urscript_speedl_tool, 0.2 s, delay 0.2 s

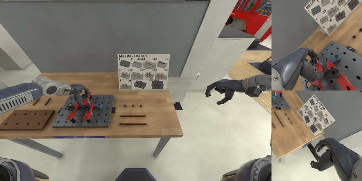R 396 387 321, 0 100 0, -44 0 90, 41, tips 15 19 124, 24 74 125, 7 75 126, -10 40 66, -21 39 60. L -330 486 403, 0 100 0, -21 0 -98, 51, tips 15 -14 124, 23 -80 125, 6 -80 125, -10 -41 66, -22 -39 60. Base. Head 0 46. Camera 1480, 0 72 70, 100 0 0

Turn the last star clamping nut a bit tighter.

speedl(in_tool([0.000, 0.000, 0.000, 0.00, 0.00, 0.00]), a=5) # right
rq_move(147) # right
set_thumb([0.000, 0.000, 0.000]) # right
set_index([0.000, 0.000, 0.000]) # right
set_middle([0.000, 0.000, 0.000]) # right
set_ring([0.000, 0.000, 0.000]) # right
set_little([0.000, 0.000, 0.000]) # right
speedl(in_tool([-0.020, -0.035, 0.002, 0.00, 0.00, -0.71]), a=5) # left
rq_move(119) # left
set_thumb([0.000, 0.000, 0.000]) # left
set_index([0.000, 0.000, 0.000]) # left
set_middle([0.000, 0.000, 0.000]) # left
set_ring([0.000, 0.000, 0.000]) # left
set_little([0.000, 0.000, 0.000]) # left
set_base([0.000, 0.000, 0.00])
set_head([0.00, 0.00])
